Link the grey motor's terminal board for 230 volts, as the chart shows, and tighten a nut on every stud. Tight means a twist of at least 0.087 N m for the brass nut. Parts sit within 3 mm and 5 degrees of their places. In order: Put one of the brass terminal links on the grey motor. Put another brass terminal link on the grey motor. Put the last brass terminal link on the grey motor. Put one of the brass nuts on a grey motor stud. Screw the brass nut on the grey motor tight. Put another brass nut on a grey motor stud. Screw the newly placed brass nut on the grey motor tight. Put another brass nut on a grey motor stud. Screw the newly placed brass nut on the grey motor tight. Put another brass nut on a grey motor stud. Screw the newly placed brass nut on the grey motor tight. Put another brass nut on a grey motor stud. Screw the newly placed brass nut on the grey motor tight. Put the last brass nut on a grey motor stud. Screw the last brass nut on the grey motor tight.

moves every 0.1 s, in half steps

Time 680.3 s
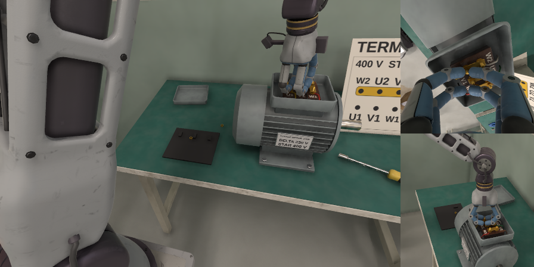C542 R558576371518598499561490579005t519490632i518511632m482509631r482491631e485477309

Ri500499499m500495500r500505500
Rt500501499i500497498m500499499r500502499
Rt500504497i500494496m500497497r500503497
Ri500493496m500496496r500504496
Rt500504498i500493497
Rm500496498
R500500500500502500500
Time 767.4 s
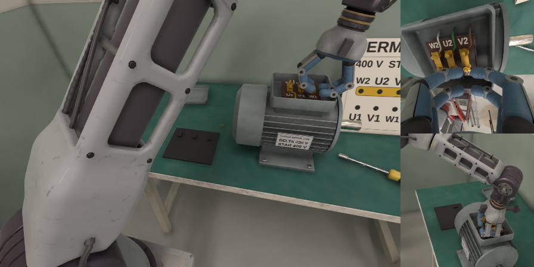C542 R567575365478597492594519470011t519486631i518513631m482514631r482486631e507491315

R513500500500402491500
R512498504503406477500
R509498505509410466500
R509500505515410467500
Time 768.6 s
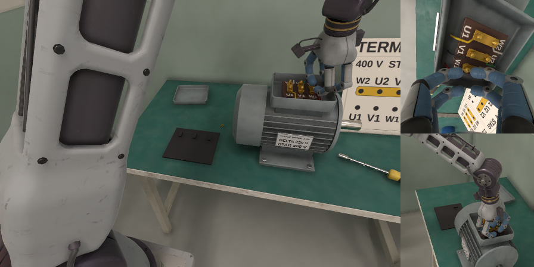C542 R573575371512598514485488598011t519486631i518513631m482514631r482486631e495481308

R500508504494476499500
R499504502498490499500
hold
hold
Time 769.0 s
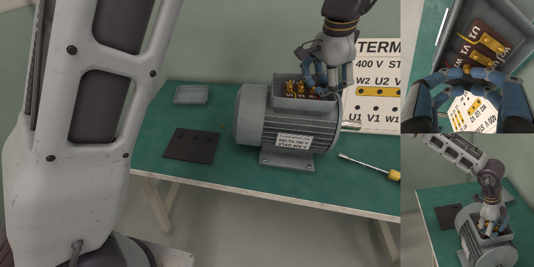C542 R573576371511599512473491596011t519486631i518513631m482514631r482486631e495482309

Rt500502500i500498500m500498500r500502500
R497500501t500505500i500495500m500495500r500505500
Ri500495500
Rt499504500i500494500m500495500r500505500
Rt499499499i500500499m500495500r500505500
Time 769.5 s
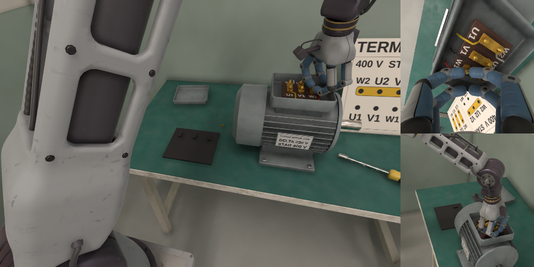C542 R573576371511599512474491596005t519489631i518511632m482509631r482491631e495482309

Rt500500499i500498499m500497500r500503500
Rt500502498i500495497m500498498r500502498
Rt500504498i500493497m500496497r500504497
hold
Rt500504498
R500502500500502500500
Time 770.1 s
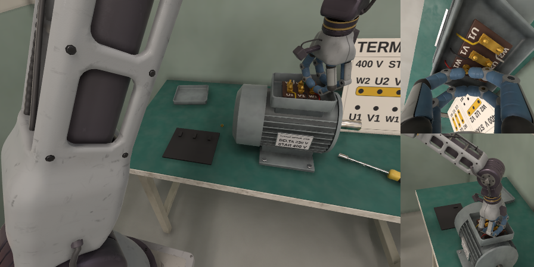C542 R572576371511599512474491596005t518489630i518510631m482506630r482494630e495482309

R501502498502510501500i500493497
R502502496504518500500
R503502495511526501500
R501502494512532502500
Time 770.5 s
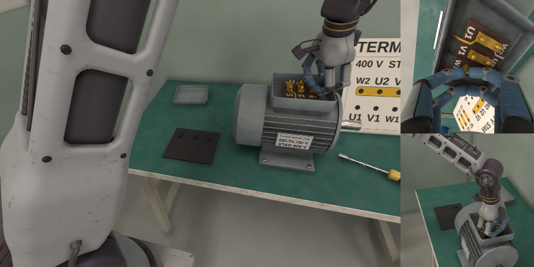C542 R573576371512598514485487598005t518489630i518510631m482506630r482494630e495481308

R501502494511536501500
R499502493509536500500
R499502493505536498500
R498502495503538499500
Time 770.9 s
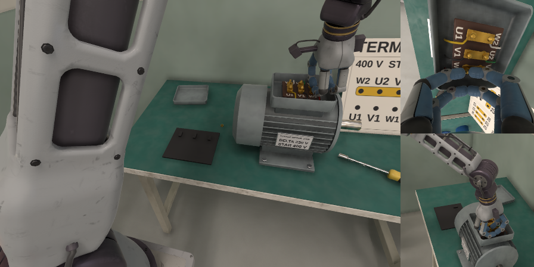C542 R573576369516597517512481597004t518490630i518510632m482506630r482494630e493479306

R498502495500538500500
R498502495500538500500
R498502495500538500500
R498502495498538499500
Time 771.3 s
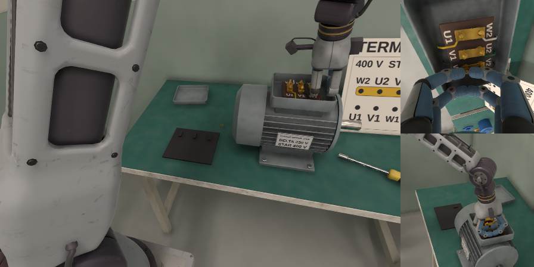C542 R572576368520597512539481590004t518490630i518510632m482506630r482494630e491479306

R497502496497536501500
R497502496495536504500
R497502496492536507500
R499502497488534509500t500503499i499492496
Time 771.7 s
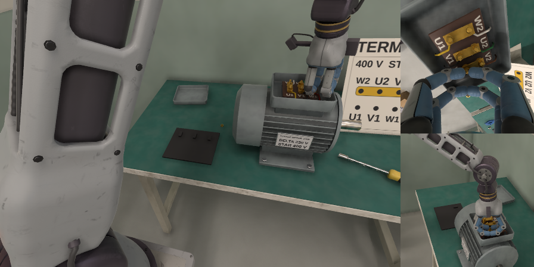C542 R572576367520598503562485577004t518490630i518510631m482506630r482494630e492480309

R499502497487534511500
R499502497487534511500
R499502497490534510500
R497502496493534510500
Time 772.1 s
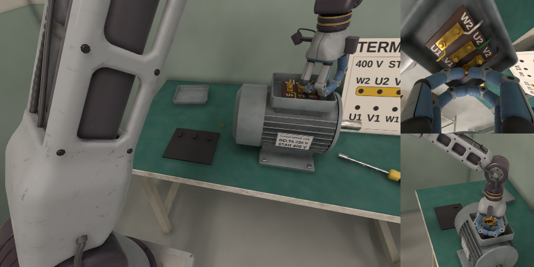C542 R571576366511599491580496559004t518489631i518509631m482506630r482494630e496484313

R496502498494536508500
R496504498495536509500i499493496
R496504498494534511500
R496504498495534513500t500504498i499494496
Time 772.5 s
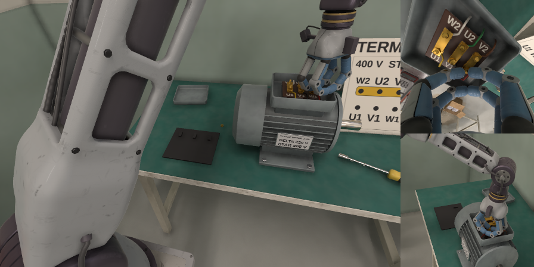C542 R570576365501599486593504537004t518489631i518509631m482506630r482494630e500487316

R496502498496534516500i499494497
R496502498495534518500
R496502498496534516500i499494497
R495502497498534512500i499494497
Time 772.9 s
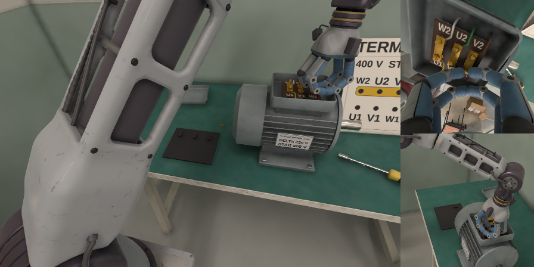C542 R569576365486598484598516511004t518489631i518509631m482506630r482494630e506492318

R494502499499536506500i499494497
R494502499501538503500t500505497i499494497
R494502499501538503500t500504497i499494497
R494502499499536502500i498494497
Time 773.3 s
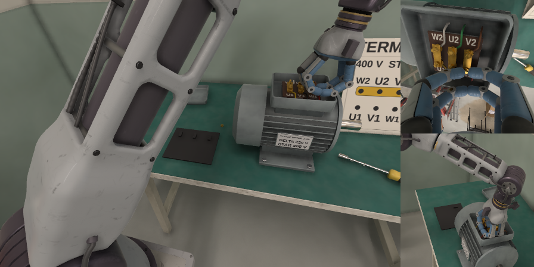C542 R568576365479597489597519484004t518489631i518509630m482506630r482494630e507492317

R493502501500536500500i498494498
R493502501500538500500i498494498
R495502502500538500500i498494498
R495502502500536500500i498494498
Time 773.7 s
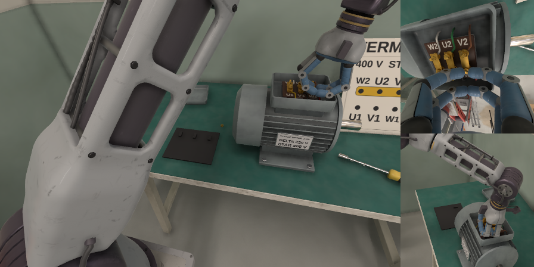C542 R566576365477597496589519458004t518489631i518509630m482506630r482494630e507491315

R494502503500536500500i498495498
R494502503500538500500t500505497i498495498
R494504503500538500500i498495498
R494504503500536500500i498495498
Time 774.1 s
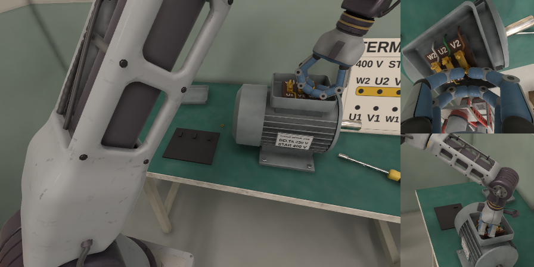C542 R565576366477597502574519435004t518489631i518509630m482506630r482494630e505489312

R494502503499536502500i498495498
R495502504499538502500i498495498
R495502504500538500500i498495498
R495502504500536500500i498495498
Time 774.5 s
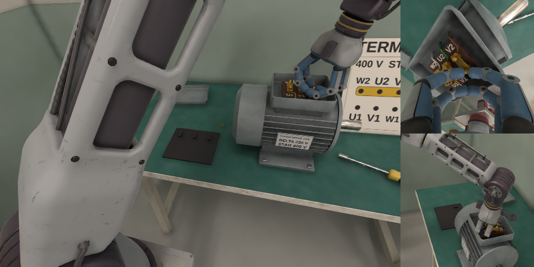C542 R564576367478597509553519417005t518489631i518509630m482506630r482494630e503487311

R495502504500536500500i498495498
R497502505500536500500i498495499
R497502505500532500500i498495499
R498502504500524500500i498495499
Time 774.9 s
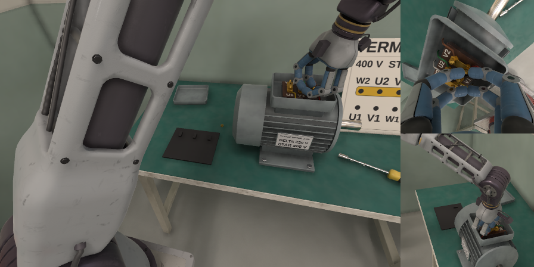C542 R563576368481597514529519406005t518489631i518509631m482506630r482494630e501485309

R499502502500514500500i498495498
R500502500499504502500i498495498
Ri497495498
Ri497495498
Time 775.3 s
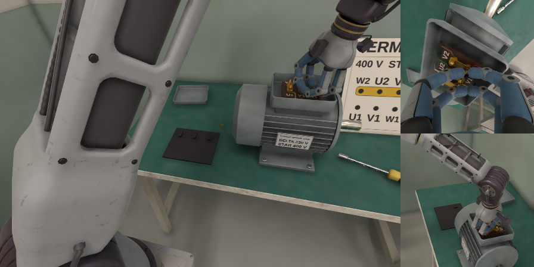C542 R563576368482597515524519405005t518489631i518509630m482507630r482493630e501484309

Rt500504498i498496499r500503499
Rt500501499i499499499m500499499r500501499
Rt500499500i500501500m500501500r500499500
hold
R500502500t500499500i500502500m500501500r500499500
Rt500498500m500501500r500499500
Rt500496500i500504500m500503500r500497500
Rt500496500i500503500m500503500r500497500
Rt500498500m500505500r500495500
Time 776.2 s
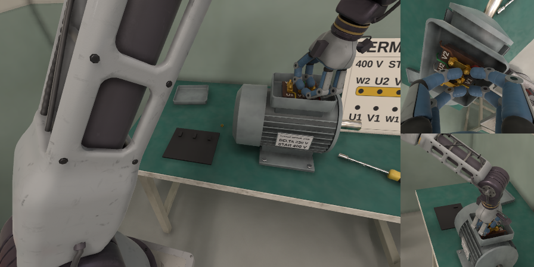C542 R563576368481597515524519405013t518484631i518513630m482510630r482490630e501485309

Rt500501500
hold
R500496500500494500500
R501494498500484500500
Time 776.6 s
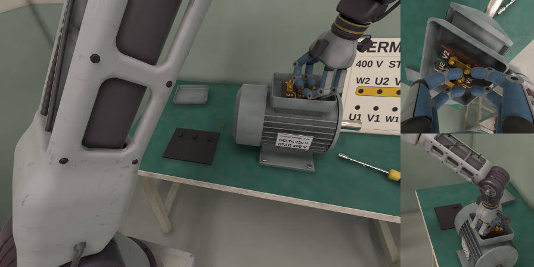C542 R563576368481597514527519406012t518486631i518514630m482513630r482487630e501485309

R503496495500460500500
R506498492500436500500
R509500491500418500500
R511500492500406500500
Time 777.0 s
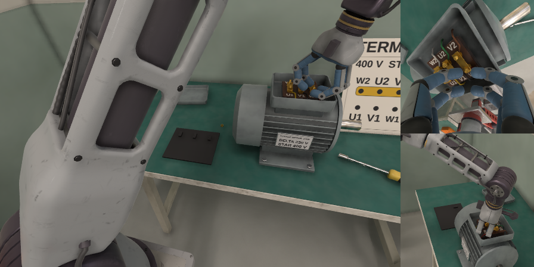C542 R565575366477597503569519430012t518486631i518514630m482513630r482487630e504488311

R512498495500402500500
R514500496500400500500
R514500499499400497500
R515500501499402493500
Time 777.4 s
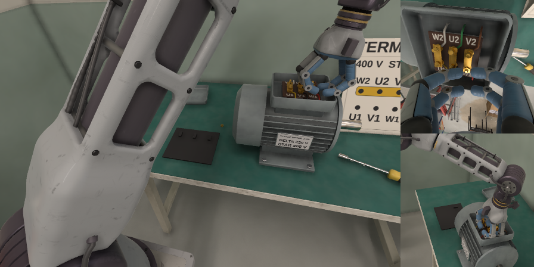C542 R568575365482597487598518495012t518486631i518514630m482513630r482487630e507492317

R512498504502406479500
R510500503509410466500
R507498504516410466500
R507500504518408471500
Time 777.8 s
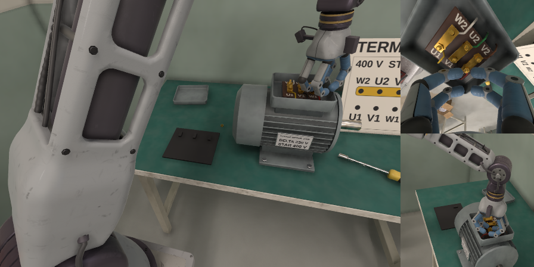C542 R571575366512599492580495560012t518486631i518514630m482513630r482487630e497484314

R505498507519406478500
R506498510519406485500
R508500511513406493500
R507500513504406497500
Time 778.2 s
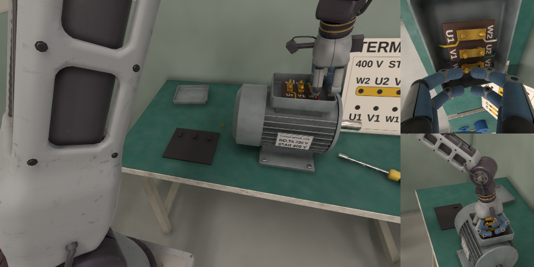C542 R573575369518597515522481596012t518486631i518514630m482513630r482487630e491479306

R503500515491414500500
R501500512482426499500
R500504509484450500500
R500508504491474500500
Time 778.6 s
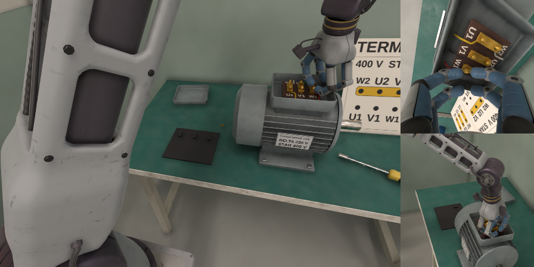C542 R573575371511599512477491597012t518486631i518514630m482513630r482487630e495481309

R499506502498488499500
hold
hold
hold
Rt500504500i500497500m500497500r500502500
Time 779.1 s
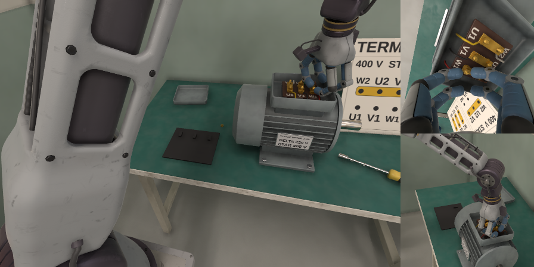C542 R572576371511599512474491596012t518486631i518514630m482513630r482487630e495482309

Rt500506500i500495500m500496500r500504500
Rm500496501
Rt500499499i500495500m500496500r500504500
Rt500499499i500500499m500495500r500504500
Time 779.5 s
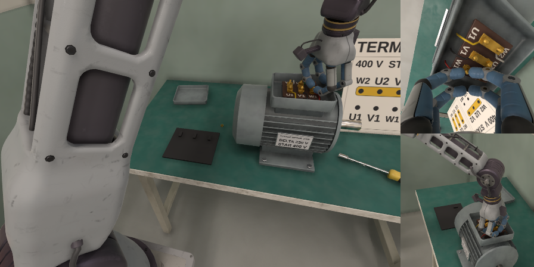C542 R572576371511599512474491596006t518489631i518510631m482509631r482491630e495482309

Rm500495500r500504501
Rr500504500
Rt500502499i500496498m500498498r500502498
Rt500503498i500493497m500496496r500504496
Ri500494498
Rt500503499i500493498r500504498
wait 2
R501502498500504500500t500504498
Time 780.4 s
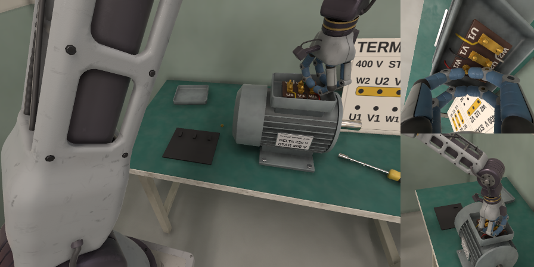C542 R572576371511599512474491596005t518489630i518509631m482506629r482493630e495482309

R501502498502514501500
R502500496506522501500
R501500494511528501500
R502502492513534500500
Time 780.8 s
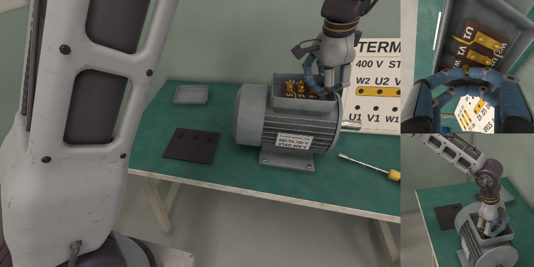C542 R573576371512598515488487598005t518489630i518510631m482506629r482493630e494481308

R501502494512536499500
R499502493507536499500
R498502495503536499500
R498502495500538500500
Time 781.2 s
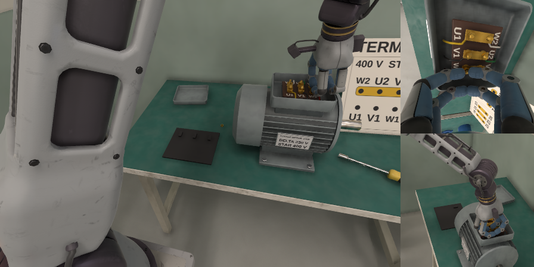C542 R573576369517597517514481597005t518489630i518510631m482506629r482494630e492479306

R498502495500538500500
R498502495500538500500t500503499i500492495
R498502495500538500500
R498502495499536502500
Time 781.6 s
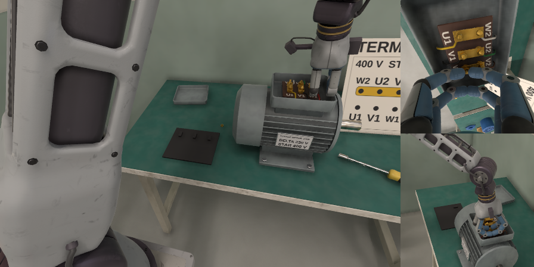C542 R572576368521597511541481589005t518489630i518510631m482506629r482494630e491479307

R498502495496536503500
R498502495494536503500
R497502496490534506500
R497502496488534509500
